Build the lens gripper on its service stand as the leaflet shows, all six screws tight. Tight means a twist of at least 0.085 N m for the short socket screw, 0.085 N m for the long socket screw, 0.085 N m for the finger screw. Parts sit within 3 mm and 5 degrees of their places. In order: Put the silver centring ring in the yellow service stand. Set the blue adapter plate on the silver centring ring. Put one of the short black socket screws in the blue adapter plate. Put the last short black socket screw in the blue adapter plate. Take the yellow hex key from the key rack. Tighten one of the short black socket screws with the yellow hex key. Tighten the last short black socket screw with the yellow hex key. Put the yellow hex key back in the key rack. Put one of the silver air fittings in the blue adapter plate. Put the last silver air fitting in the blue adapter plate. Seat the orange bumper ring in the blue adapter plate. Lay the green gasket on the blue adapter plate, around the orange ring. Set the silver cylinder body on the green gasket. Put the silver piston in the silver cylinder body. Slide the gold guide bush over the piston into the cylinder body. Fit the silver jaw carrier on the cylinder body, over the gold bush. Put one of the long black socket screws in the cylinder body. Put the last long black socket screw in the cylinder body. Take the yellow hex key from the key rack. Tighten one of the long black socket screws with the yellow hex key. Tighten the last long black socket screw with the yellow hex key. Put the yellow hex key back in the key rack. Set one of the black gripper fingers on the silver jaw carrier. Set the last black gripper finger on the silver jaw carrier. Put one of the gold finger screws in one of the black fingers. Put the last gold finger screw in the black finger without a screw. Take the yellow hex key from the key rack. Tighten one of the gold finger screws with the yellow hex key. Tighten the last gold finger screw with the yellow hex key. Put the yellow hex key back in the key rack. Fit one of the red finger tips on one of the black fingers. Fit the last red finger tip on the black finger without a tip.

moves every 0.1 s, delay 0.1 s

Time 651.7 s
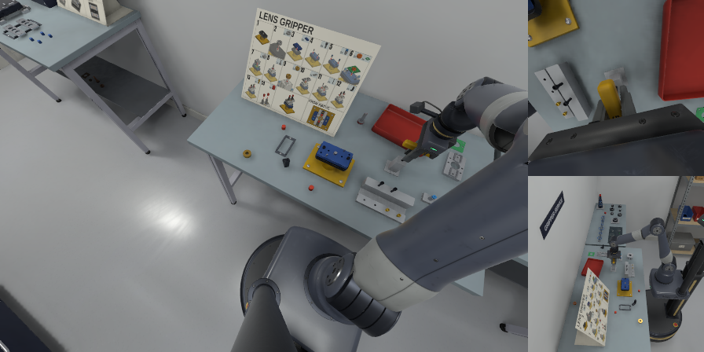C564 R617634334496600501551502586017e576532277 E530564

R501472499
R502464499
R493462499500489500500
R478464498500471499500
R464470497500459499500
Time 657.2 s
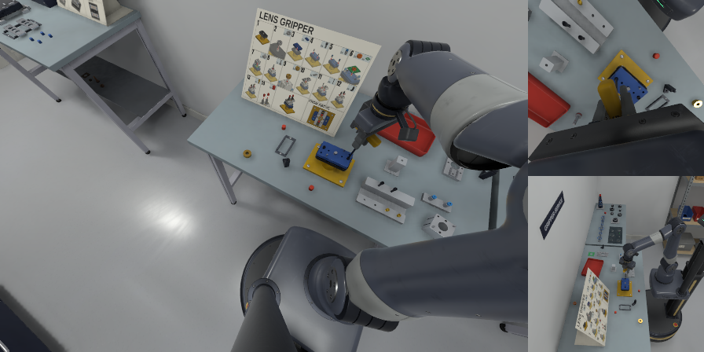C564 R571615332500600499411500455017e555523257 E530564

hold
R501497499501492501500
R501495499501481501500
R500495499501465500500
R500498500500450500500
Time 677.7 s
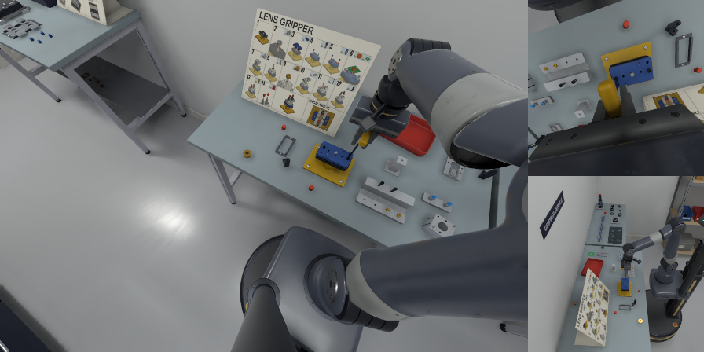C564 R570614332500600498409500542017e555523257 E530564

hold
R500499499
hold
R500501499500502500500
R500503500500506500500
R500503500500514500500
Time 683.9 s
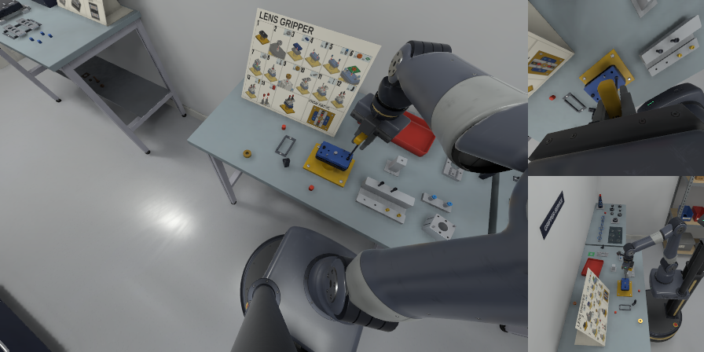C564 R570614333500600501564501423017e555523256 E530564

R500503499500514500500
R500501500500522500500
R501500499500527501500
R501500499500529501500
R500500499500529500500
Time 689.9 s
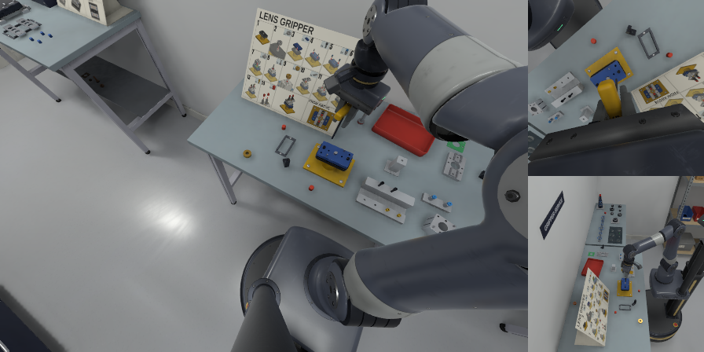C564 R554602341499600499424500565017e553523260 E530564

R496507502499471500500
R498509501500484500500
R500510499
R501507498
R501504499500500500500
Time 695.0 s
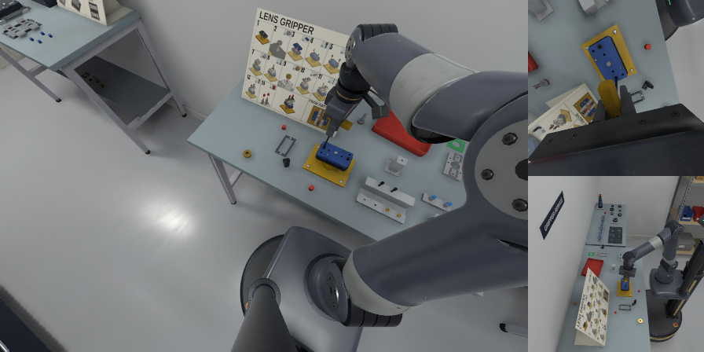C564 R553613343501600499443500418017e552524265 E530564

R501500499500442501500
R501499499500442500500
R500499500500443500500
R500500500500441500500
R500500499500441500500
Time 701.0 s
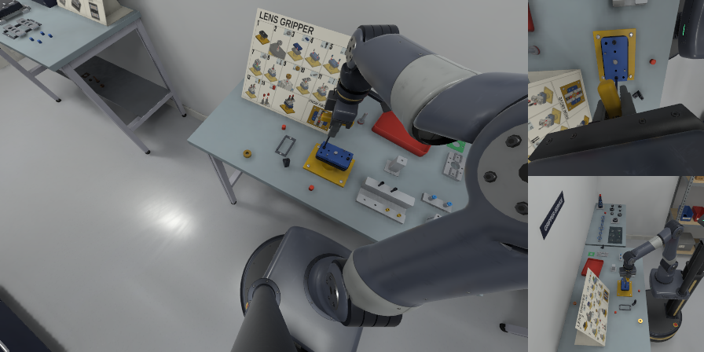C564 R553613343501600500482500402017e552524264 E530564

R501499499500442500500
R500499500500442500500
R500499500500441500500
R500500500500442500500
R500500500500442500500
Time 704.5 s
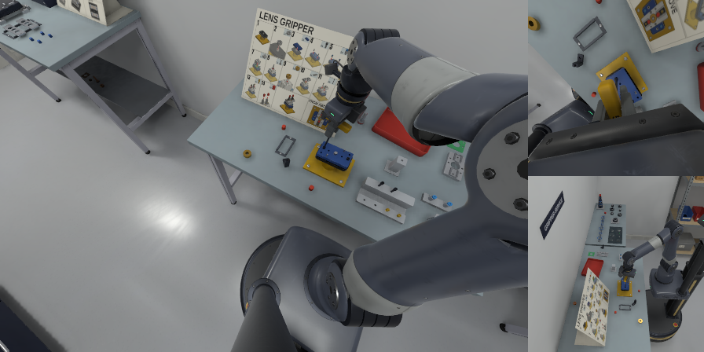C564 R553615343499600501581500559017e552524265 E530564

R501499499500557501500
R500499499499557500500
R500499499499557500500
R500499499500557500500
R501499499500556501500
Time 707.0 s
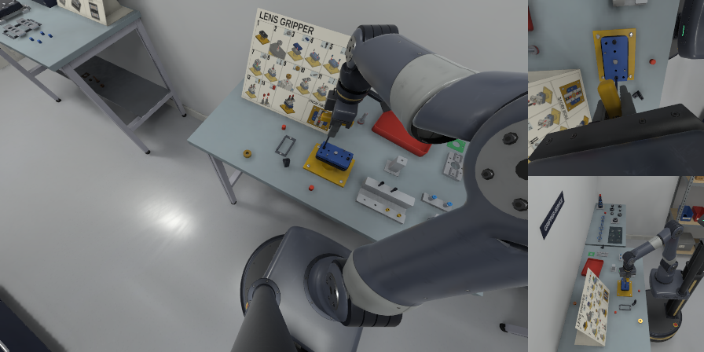C564 R553614343501600500482500402017e552524265 E530564

R500499498501443500500
R500499500500442500500
R501500500500441500500
R500500500500442500500
R500499500500442500500
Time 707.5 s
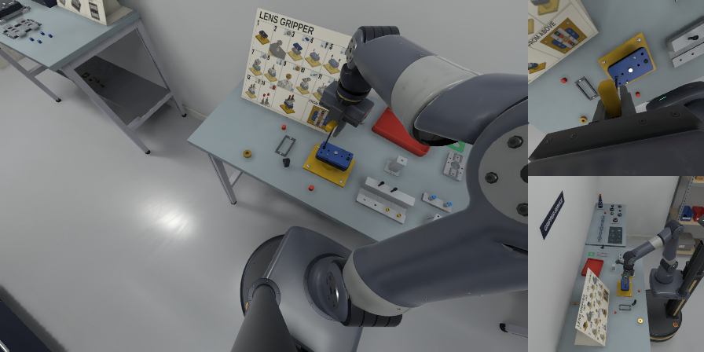C564 R553614343500600501579501439017e552524264 E530564

R500499500500441500500
R500500499500442500500
R500500499500442500500
R501499499500441500500
R501499498501441500500
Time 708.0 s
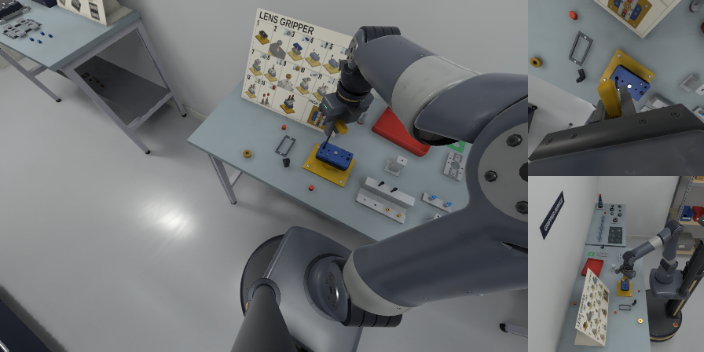C564 R552614343499600501591501542017e552524264 E530564

R500500498501442500500
R500500499500442500500
R501499500500442500500
R501499499500442500500
R501499498501441500500
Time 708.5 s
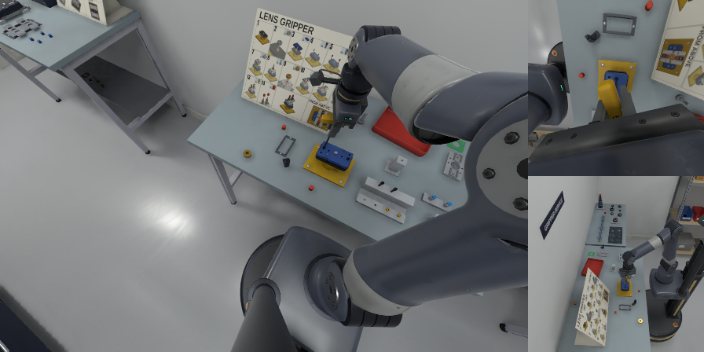C564 R552614343498600500503500600017e552524265 E530564

R501500498501442500500
R501500499500442500500
R501500499500442500500
R500500500500446500500
R500501499500468500500
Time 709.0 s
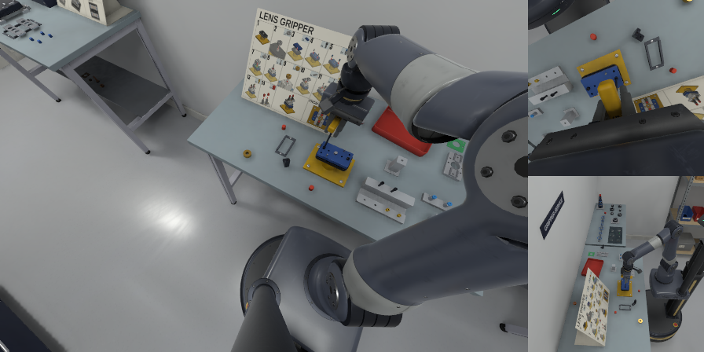C564 R553614342499600499412500548017e552524265 E530564

R500503499500495500500
R501502498501513500500
R500500500500524500500
R500499500500538500500
R500499500500550500500
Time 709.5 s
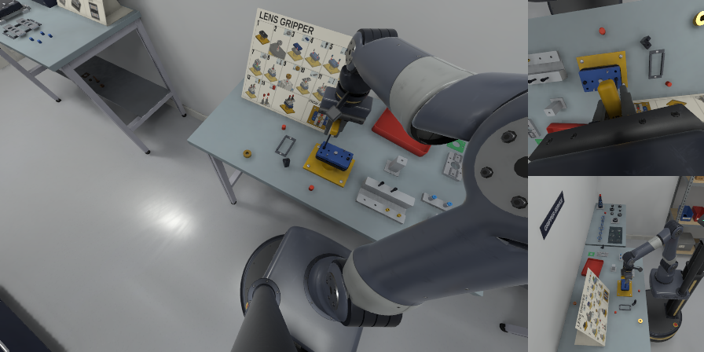C564 R553615342499600499409500540017e552524266 E530564

R500499499501556500500
R500499500500557500500
R501499499500557501500
R501499499500557501500
R500499499500558500500
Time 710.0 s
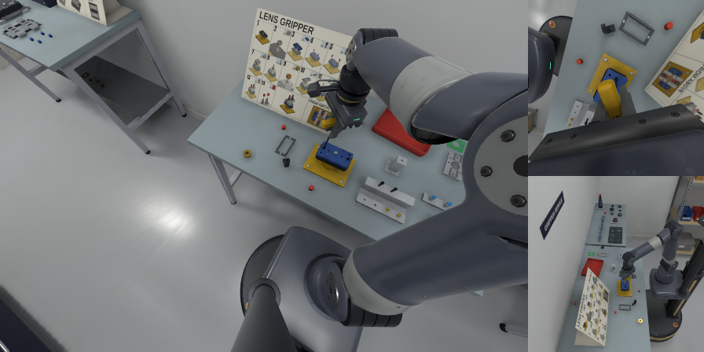C564 R552615342498600500486500599017e552524265 E530564

R500499500499557500500
R500499500499556500500
R501499499500557501500
R501499499500557501500
R501499499500557501500
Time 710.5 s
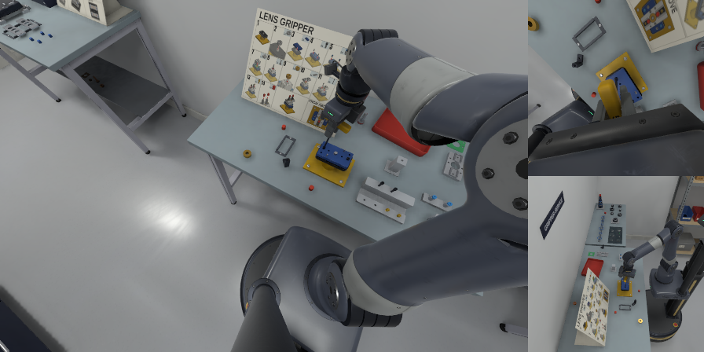C564 R553615343499600501581500558017e552524265 E530564

R500499499500557500500
R500499499500557500500
R501499499500557501500
R500499499500557501500
R500499499500558501500
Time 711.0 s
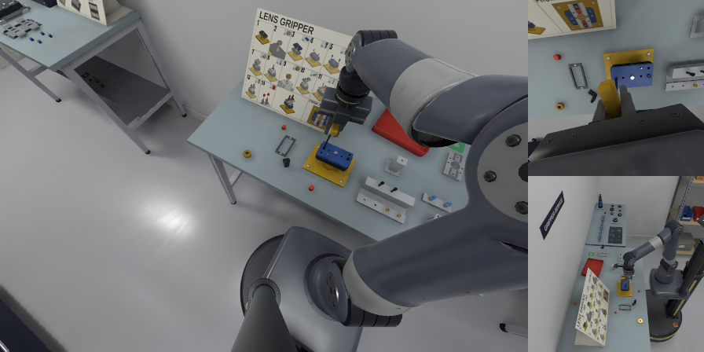C564 R553615343500600502590500457017e552524264 E530564

R500499499500557501500
R500499499500557501500
R500499499500557501500
R500499499500557501500
R500499499500558501500
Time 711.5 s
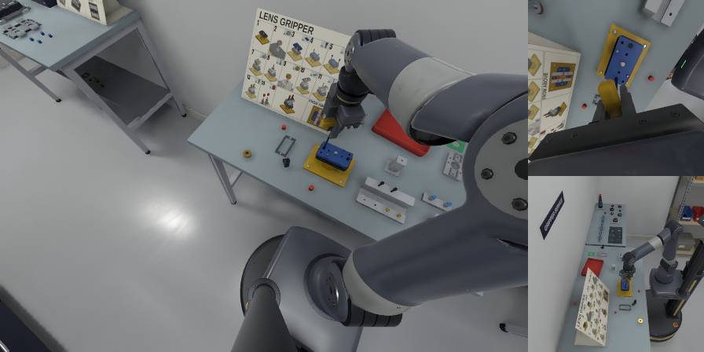C564 R553615343501600500504500400017e552524265 E530564

R500499499500557500500
R500499499500553500500
R500499499501533500500
hold
R500499499
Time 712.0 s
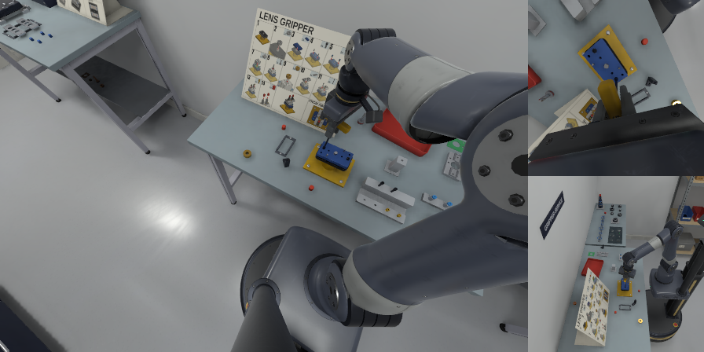C564 R553615342501600499422500437017e552524265 E530564

hold
R501499500500499501500
R501497500500493501500
R500495500500483500500
R500495499501465500500
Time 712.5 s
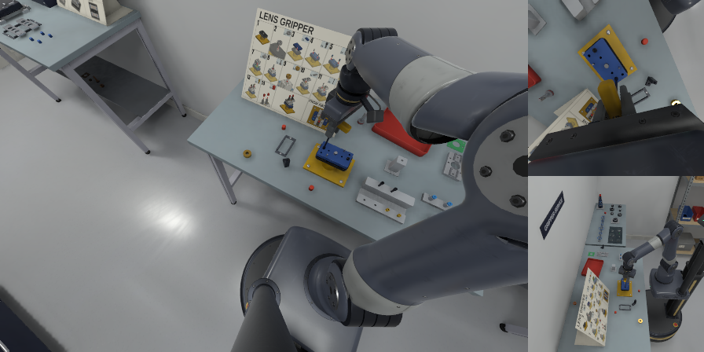C564 R553615343500600499427500432017e552524265 E530564

R500498499500450500500
R501499499500443500500
R501500500500442500500
R501500500500443500500
R500500500500442500500
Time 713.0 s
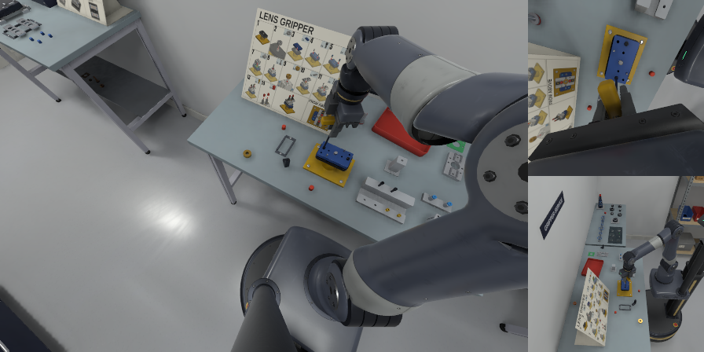C564 R553614343501600500514500401017e552524264 E530564

R500499499500441500500
R500499499500442500500
R500499500500442500500
R500500500500442500500
R500500499500442500500
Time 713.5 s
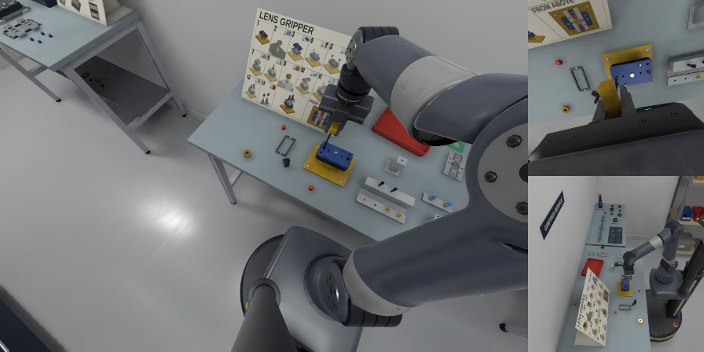C564 R553614343500600501595500468017e552524264 E530564

R500500499500441500500
R500499499500442500500
R500499499500442500500
R500499499500442500500
R501500499500442500500
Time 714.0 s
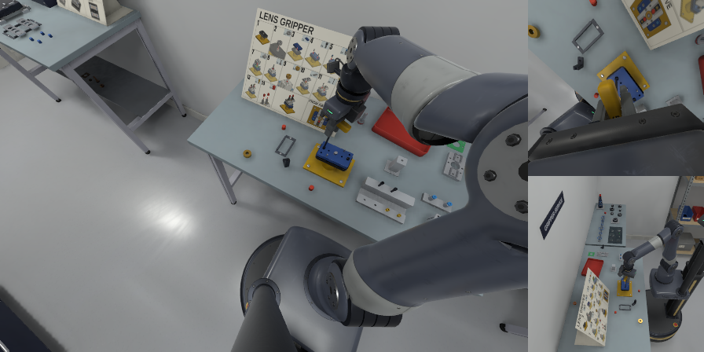C564 R552614343499600501572501570017e552524264 E530564

R501500499500442500500
R501499499500441500500
R500499499500442500500
R501500498500442501500
R502500498500442501500
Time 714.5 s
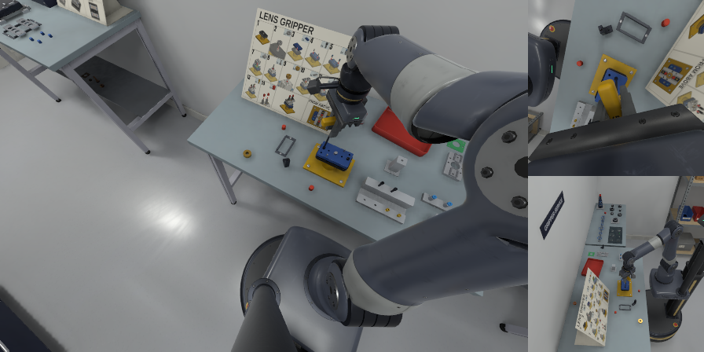C564 R552614343499600499471500596017e552524265 E530564

R501499498501441500500
R501499499501441500500
R501499499500446500500
R501500499500466500500
R500500500500488500500
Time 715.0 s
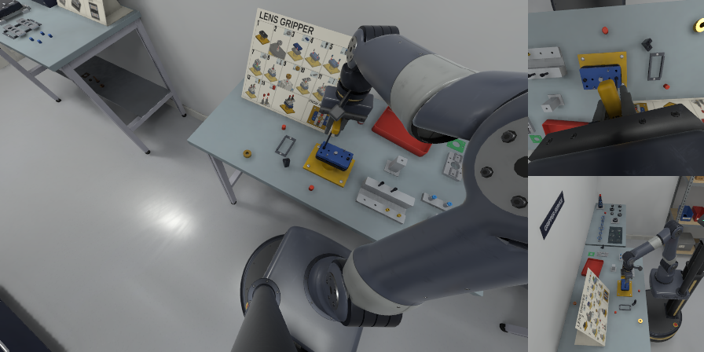C564 R553614342499600498403500524017e552524265 E530564

hold
hold
R500501499500503500500
R500503499500507500500
R501502499500515500500
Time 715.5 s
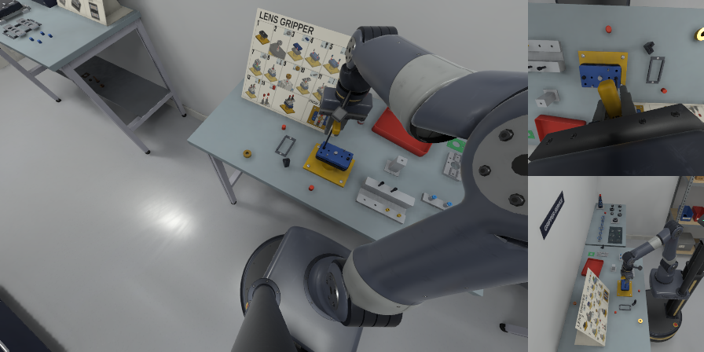C564 R553615343500600498402500522017e552524266 E530564

R500500498501524500500
R500500498501537500500
R501500499500549501500
R501500500499554501500
R500500500499555500500
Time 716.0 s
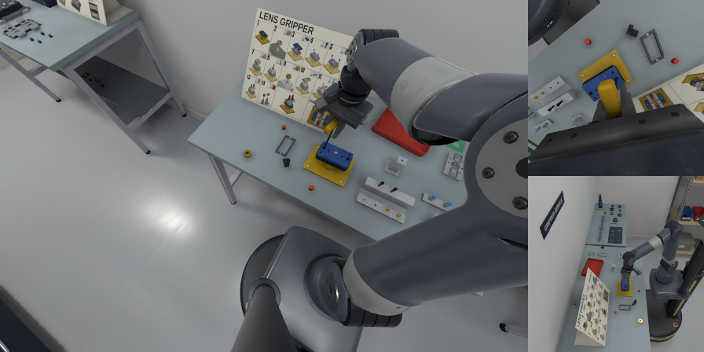C564 R553615342498600499436499577017e552524265 E530564

R500500499500556500500
R500500499500555500500
R500500500499555500500
R501500500499555501500
R501500499500556501500
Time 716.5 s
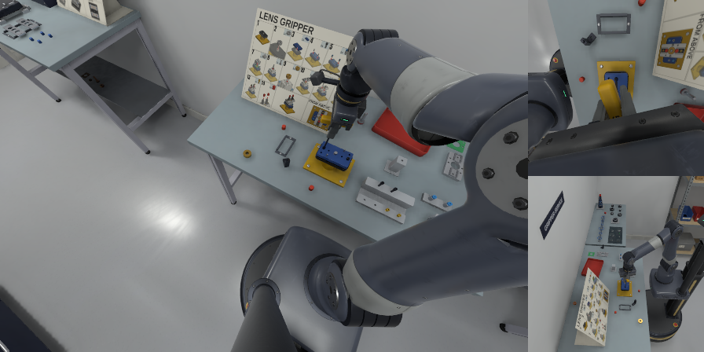C564 R552615343499600500535500594017e552524265 E530564

R500500499500555500500
R500500499499555500500
R501500499499555501500
R501500499500555501500
R500499499500555500500
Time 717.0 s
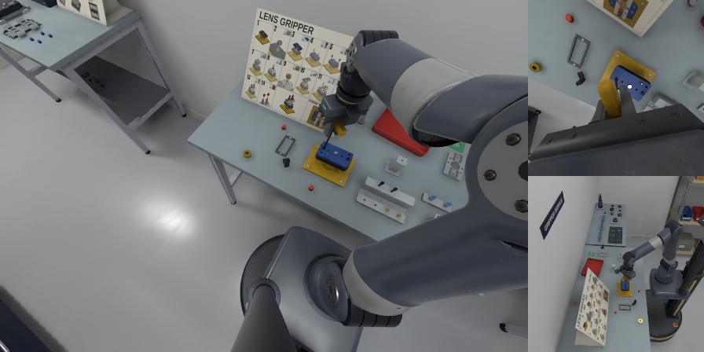C564 R553615343499600502599501517017e552524264 E530564

R500499499499555500500
R501499498500555501500
R501499499500555501500
R500499498500554501500
R500499499499546501500
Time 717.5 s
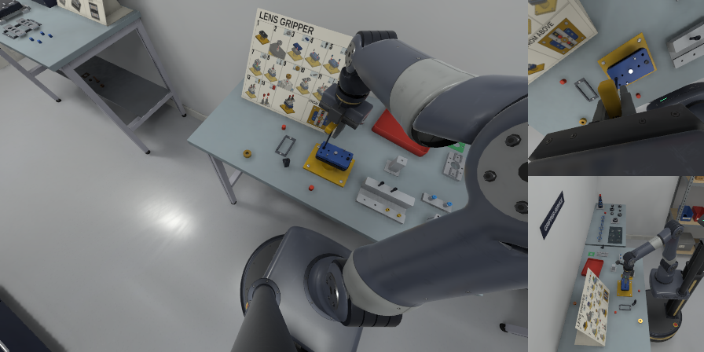C564 R553615343501600501564500423017e552524264 E530564

R500499499500536501500
R500499499500532501500
R500499499500532500500
R499499499500531500500
R500499499500531501500
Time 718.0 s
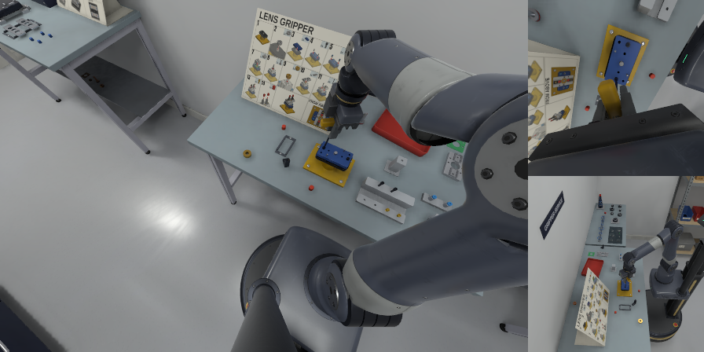C564 R553615343501600500502500400017e552524265 E530564

R500499499500531501500
R500499499500531501500
R500499499500531500500
R500499499500531501500
R500499499500531501500
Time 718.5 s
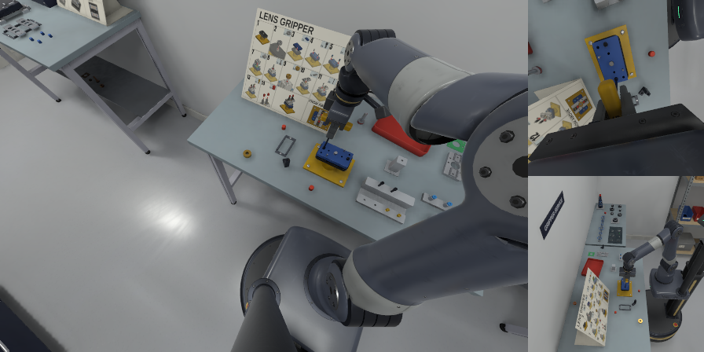C564 R553615342501600499446500416017e552524265 E530564

R500499499500532500500
R500499499500532500500
R500499499500531500500
R500499499500531500500
R500499499500529500500
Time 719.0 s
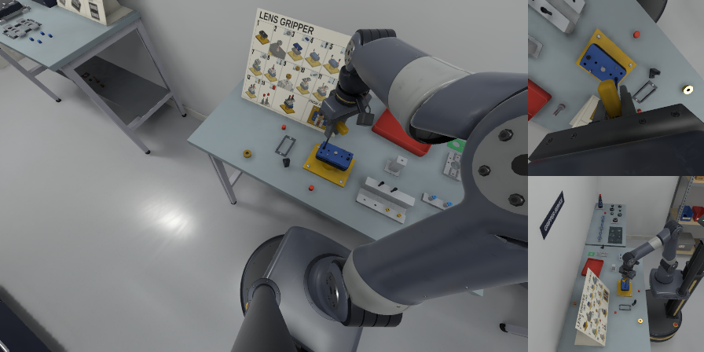C564 R553615342500600499408500461017e552524266 E530564

R500499499500518500500
hold
hold
R501497499501492501500
R501494499501482501500
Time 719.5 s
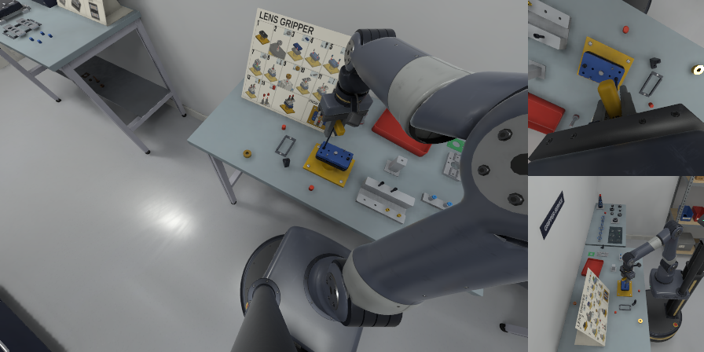C564 R553615342500600498402500481017e552524266 E530564

R500495499500466500500
R501498500500451500500
R501500500500445500500
R501500499500444500500
R500500499500443500500
